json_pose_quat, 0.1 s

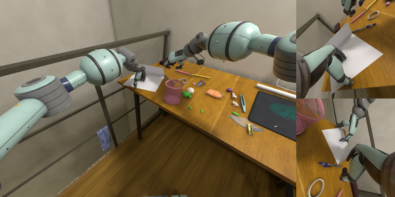R 779 -178 827, 53 -9 -84, 17 98 0, 14, tips 18 26 106, 17 67 107, 6 43 74, -10 40 66. L 743 22 754, 6 9 -99, -88 47 -1, 73, tips 13 -3 124, 21 -92 126, 4 -90 125, -12 -89 122. Camera 131 -3 1124, 78 -3 -63, -4 -100 0
{"right": {"position": [0.779, -0.178, 0.827], "rotation": [0.280, 0.084, 0.956, -0.025], "gripper": 0.014, "thumb": [0.018, 0.026, 0.106], "index": [0.017, 0.067, 0.107], "middle": [0.006, 0.043, 0.074], "ring": [-0.010, 0.040, 0.066]}, "left": {"position": [0.743, 0.022, 0.754], "rotation": [0.051, -0.513, 0.857, 0.024], "gripper": 0.073, "thumb": [0.013, -0.003, 0.124], "index": [0.021, -0.092, 0.126], "middle": [0.004, -0.090, 0.125], "ring": [-0.012, -0.089, 0.122]}}

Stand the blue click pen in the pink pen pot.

{"right": {"position": [0.783, -0.177, 0.814], "rotation": [0.280, 0.084, 0.956, -0.024], "gripper": 0.015, "index": [0.017, 0.068, 0.108], "middle": [0.006, 0.044, 0.075], "ring": [-0.010, 0.040, 0.067]}, "left": {"position": [0.740, 0.022, 0.750], "rotation": [0.044, -0.550, 0.834, 0.025], "gripper": 0.057, "thumb": [0.015, -0.013, 0.125], "index": [0.020, -0.087, 0.126], "middle": [0.004, -0.087, 0.125], "ring": [-0.012, -0.086, 0.122]}}
